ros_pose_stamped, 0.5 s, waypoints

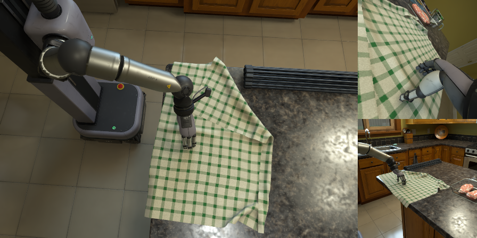R 541 -346 927, 4 -1 -100, 19 -98 2, 72, tips 14 -4 105, 18 81 106, 4 81 105, -10 81 102. Camera 519 -581 1767, -2 32 -95, 100 7 0
pose: {position: {x: 0.5410, y: -0.3463, z: 0.9267}, orientation: {x: 0.995, y: 0.096, z: 0.019, w: 0.009}}
gripper: {position: 0.0718}
thumb: {thumb_x: 0.0136, thumb_y: -0.0038, thumb_z: 0.1046}
index: {index_x: 0.0179, index_y: 0.0807, index_z: 0.1055}
middle: {middle_x: 0.0035, middle_y: 0.0805, middle_z: 0.1053}
ring: {ring_x: -0.0104, ring_y: 0.0814, ring_z: 0.1020}

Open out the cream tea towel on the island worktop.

pose: {position: {x: 0.4984, y: -0.3729, z: 0.9247}, orientation: {x: 0.993, y: 0.117, z: 0.016, w: 0.013}}
gripper: {position: 0.0696}
thumb: {thumb_x: 0.0116, thumb_y: -0.0003, thumb_z: 0.1045}
index: {index_x: 0.0181, index_y: 0.0804, index_z: 0.1051}
middle: {middle_x: 0.0036, middle_y: 0.0807, middle_z: 0.1053}
ring: {ring_x: -0.0105, ring_y: 0.0812, ring_z: 0.1020}
